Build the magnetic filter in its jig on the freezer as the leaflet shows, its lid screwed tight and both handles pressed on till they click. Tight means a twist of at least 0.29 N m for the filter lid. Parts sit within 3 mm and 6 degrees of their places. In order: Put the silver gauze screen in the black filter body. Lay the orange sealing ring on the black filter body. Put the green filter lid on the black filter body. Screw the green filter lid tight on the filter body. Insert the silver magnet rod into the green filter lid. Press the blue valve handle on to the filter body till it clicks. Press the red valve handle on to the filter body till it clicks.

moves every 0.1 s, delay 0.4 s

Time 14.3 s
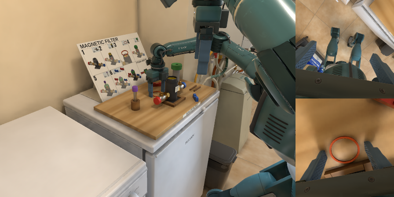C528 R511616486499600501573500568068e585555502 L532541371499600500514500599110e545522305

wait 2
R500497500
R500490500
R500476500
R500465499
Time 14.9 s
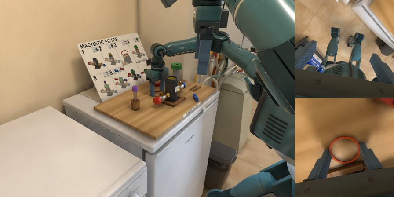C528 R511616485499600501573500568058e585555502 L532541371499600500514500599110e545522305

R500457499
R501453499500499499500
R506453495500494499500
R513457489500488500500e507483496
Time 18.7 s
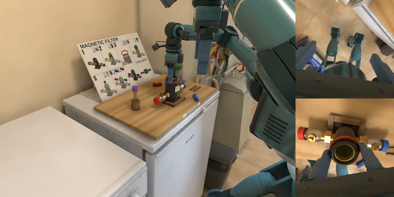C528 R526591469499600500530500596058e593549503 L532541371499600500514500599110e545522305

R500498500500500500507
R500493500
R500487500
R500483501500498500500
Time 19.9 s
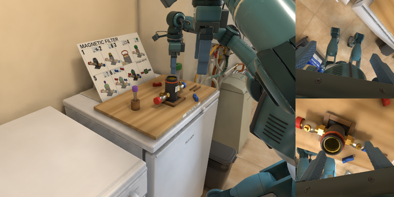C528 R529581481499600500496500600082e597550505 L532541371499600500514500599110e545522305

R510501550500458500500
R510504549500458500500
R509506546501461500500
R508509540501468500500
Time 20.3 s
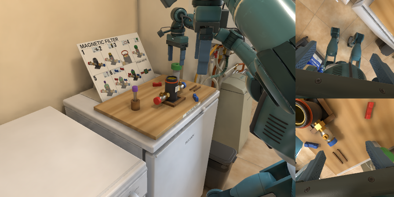C528 R535579503499600499437500578082e604555508 L532542371499600500514500599110e545522305

R505511530501476500500
R502512517501485500500
R501510508501493500500
hold
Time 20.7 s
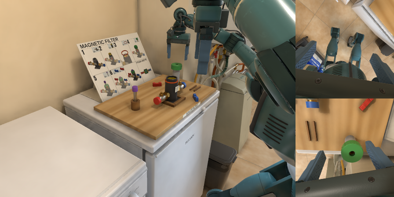C528 R540581523500600498405500531082e606558509 L532541371499600500514500599110e545522305

R500501500500499500500
hold
hold
hold
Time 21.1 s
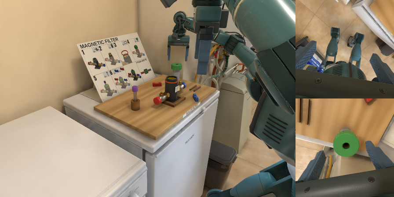C528 R541585528500600499402500517082e607560509 L532541371499600500514500599110e545522305

hold
R499500500
hold
R499500500
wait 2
R500504501
R500510502
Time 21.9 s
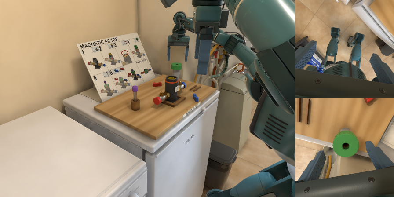C528 R540585528500600499401500517082e606560509 L532541371499600500514500599110e545522305

R500517502
R500521502
R500517501
R500511500500500500467
R500506500
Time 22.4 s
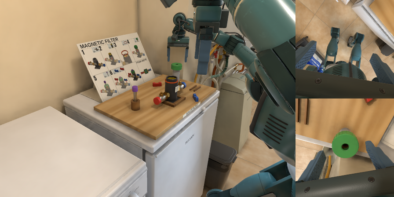C528 R540588529500600499401500517082e607561510 L532541371499600500514500599110e545522305

R500503500
hold
hold
R500494500
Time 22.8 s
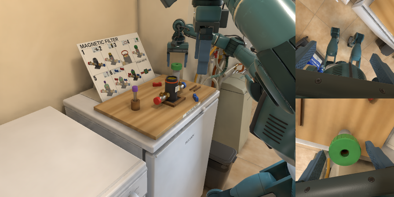C528 R540595529500600499401500517072e609563510 L532541371499600500514500599110e545522305

R500485500
R499472500e493486497
R499462499e491481495
R500458499e488479494
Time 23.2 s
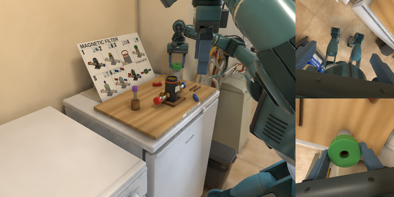C528 R540595529500600499401500517059e608563510 L532541371499600500514500599110e545522305

R500459500e490473491
R499466500500499500500e493472490
R499475496501496500500e497478491
R497483486501489500500e500484493
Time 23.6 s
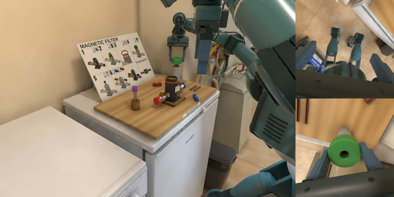C528 R540582529500600499401500517059e605556508 L532541371499600500514500599110e545522305

R495486474500481500500e501487495
R492486462500472500500e500488495
R489487453500466500500e497488494
R489489450499463500500
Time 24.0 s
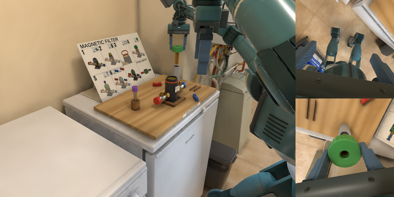C528 R540569528500600499401500512059e603546504 L532542371499600500514500599110e545522305

R489490449499462500500
R489492450499462500500
R489494450500461500500
R488497450500461500500e486490490
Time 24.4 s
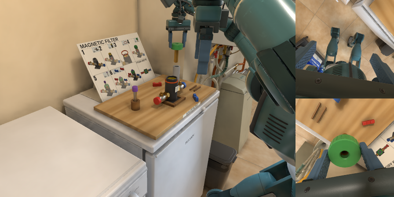C528 R536563510500600500406500467059e602541502 L532541371499600500514500599110e545522305

R488501451499463500500e485489489
R490504458499469500500
R493507468500475500500
R496509480500484500500
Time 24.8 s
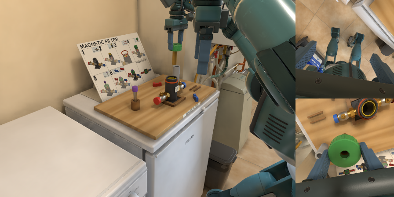C528 R531560488500600500441500420059e596537499 L532542371499600500514500599110e545522305

R498508490499492500500
R499505496499497500500
hold
hold
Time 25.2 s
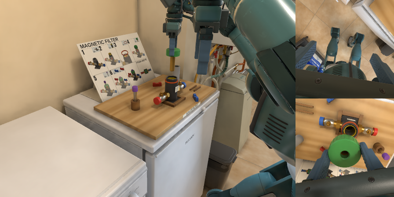C528 R527562472501600500481501402059e591536496 L532541371499600500514500599110e545522305

hold
R501503501
R502507500
R502513500
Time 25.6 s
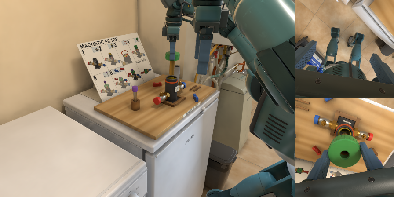C528 R527564470501600500485500401059e591536496 L532541371499600500514500599110e545522305

R501519500
R500526500
R500530500e504510507
R501529500e504508506
R501523499
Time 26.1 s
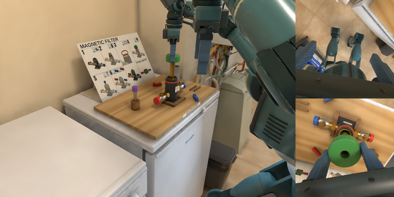C528 R527569470501600500485500401059e592539498 L532541371499600500514500599110e545522305

R501517500
R501511500
R500507500
R500505500
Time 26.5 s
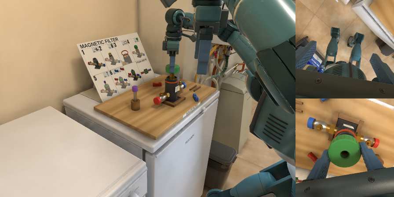C528 R528581470501600500485500401059e593543501 L532541371499600500514500599110e545522305

hold
hold
R500500500
R500501500
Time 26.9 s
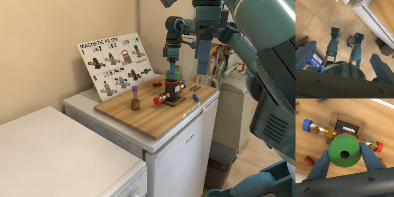C528 R528586470501600500485500401059e594545502 L532541371499600500514500599110e545522305

R500502500
R500500500500500500500
hold
hold
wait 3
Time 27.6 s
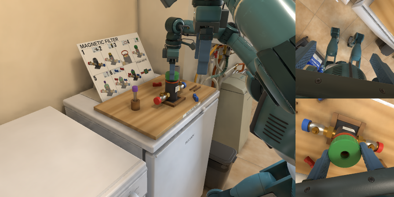C528 R528586470501600500485500401059e593545502 L532541371499600500514500599110e545522305

R500500500500525500500
R500500500500549500500
R500500500500557501500e503494498
R500500500500558501500
R500500500500559500500e503493498
R500500500500559500500
R500500500500558500500e503492497
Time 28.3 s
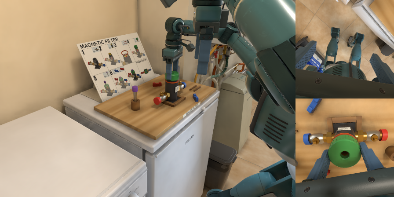C528 R528586469501600499433500426059e594544501 L532542371499600500514500599110e545522305

R500500500500558500500
R500500500500558500500e500500500
R500500500500558500500
R500500500500559500500e500502501
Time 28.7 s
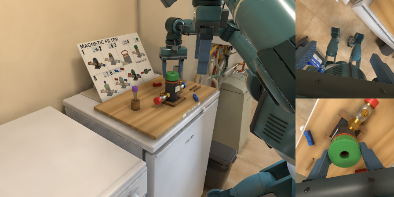C528 R528587469500600499400500506059e595541500 L532541371499600500514500599110e545522305

R500501500500559500500
R500501500500558500500
R500501500500558500500e499501500
R500501500500559500500
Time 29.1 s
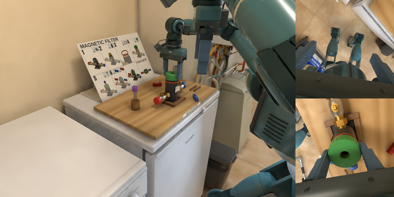C528 R527587469499600499442500582059e595541500 L532541371499600500514500599110e545522305

R500501500500559500500
R500501500500558499500e499502501
R500501500500558499500
R499501500500558499500
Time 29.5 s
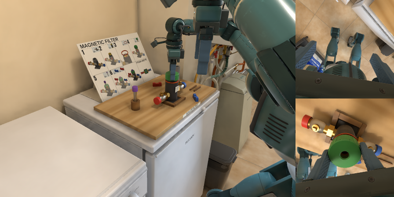C528 R526587469499600500528500596059e595541500 L532542371499600500514500599110e545522305

R499501500500559500500e499501500
R500501501500559500500
R500501501500554499500
R500501500500533499500
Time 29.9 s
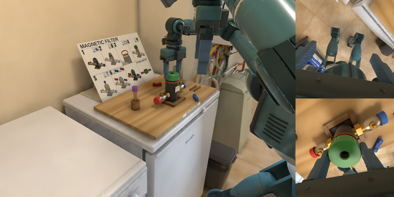C528 R526587470500600501592500539059e595540500 L532541371499600500514500599110e545522305

R500501500500512500500
hold
hold
R500501500500500499514
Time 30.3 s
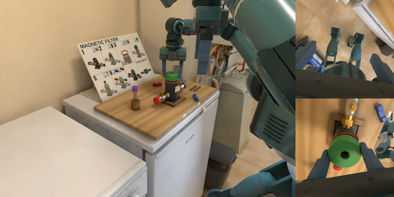C528 R527587470500600501594500467059e595540500 L532541371499600500514500599110e545522305

R500501500500500499510
hold
R500500500
R500500500500495500500
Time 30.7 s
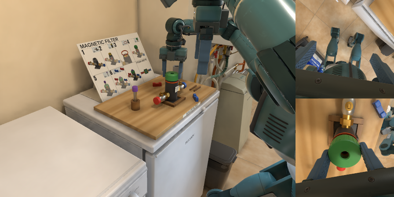C528 R527587470501600501594500465063e595540500 L532541371499600500514500599110e545522305

R500500500500475500500
R500500500500454500500
R500500500500444500500
R500500500500442500500
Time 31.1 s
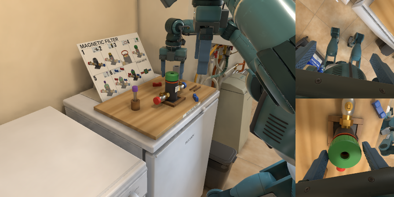C528 R527587470501600501595499468069e595540500 L532541371499600500514500599110e545522305

R500500500499442500500e499507503
R501500500499442500500
R500500500500442500500
R500500500500442501500e499504501
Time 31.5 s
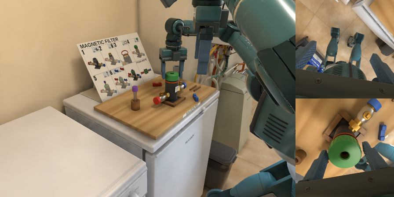C528 R526587470500600501590499544069e594544501 L532541371499600500514500599110e545522305

R500500500500442500500
R500500500500442500500
R500501500500442500500e499504502
R500500500500442500500
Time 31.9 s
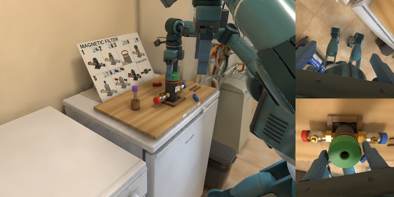C528 R526587469499600500522500598069e593546502 L532542371499600500514500599110e545522305

R500500500500442500500
R500500500500442500500
R500500500500443500500e499502500
R500500500500442500500
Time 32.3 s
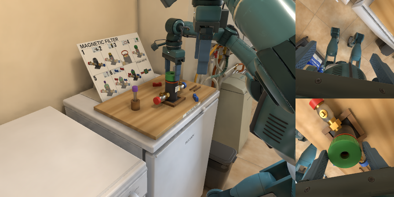C528 R527587469499600500438500579069e592548503 L532541371499600500514500599110e545521305

R500500500500442500500
R500501500500442499500
R500500500500442500500e499502500
R500500500499442500500
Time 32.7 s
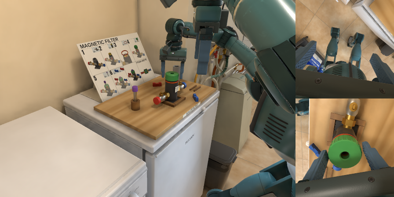C528 R528587469500600499400500502069e592550503 L532542371499600500514500599110e545522305

R500500499500442500500
R499501500500446500480
R500500500500467500500
R500500500500489500500e501498500
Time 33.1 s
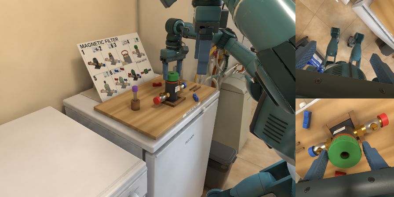C528 R528587469500600499436500423069e591552504 L532542371499600500514500599110e545522305

hold
R500500499500504500500
R500500500500525500500
R500500500500547500500
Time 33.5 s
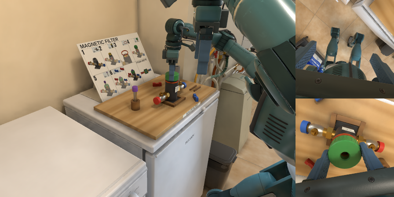C528 R528588470501600500482500402059e590554504 L532541371499600500514500599110e545522305

R500499500500557500500e502494499
R500499500500559500500
R500499500500558500500
R500499500500558500500e501494498
